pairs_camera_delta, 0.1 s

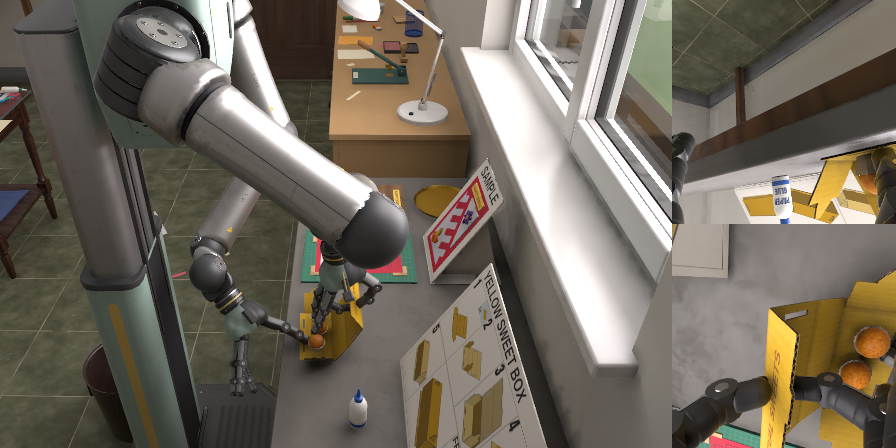R 35 173 1237, 21 77 60, -95 30 -5, 6, tips 0 -17 128, 23 87 142, 0 7 130, -23 78 145. L -121 286 1260, 61 79 7, 68 -56 47, 126, tips 0 76 145, 23 -103 129, 0 -74 147, -23 -103 129. Base. Camera 963, -1 -81 -58

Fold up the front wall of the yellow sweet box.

R: position x=+11 y=+12 z=-4 rotation rx=-1.1 ry=-8.3 rz=-0.5 grip=+8 thumb thumb_x=+0 thumb_y=-5 thumb_z=+0 index index_x=+0 index_y=+7 index_z=-5 middle middle_x=+0 middle_y=+7 middle_z=+0 ring ring_x=+0 ring_y=+12 ring_z=-6 | L: position x=+0 y=+6 z=+4 rotation rx=-1.5 ry=+0.7 rz=-1.0 grip=-9 thumb thumb_x=+0 thumb_y=-11 thumb_z=+4 index index_x=+0 index_y=-1 index_z=+0 middle middle_x=+0 middle_y=+0 middle_z=+0 ring ring_x=+0 ring_y=+0 ring_z=+0 | base forward=+0 left=+0 turn_left=+0.0
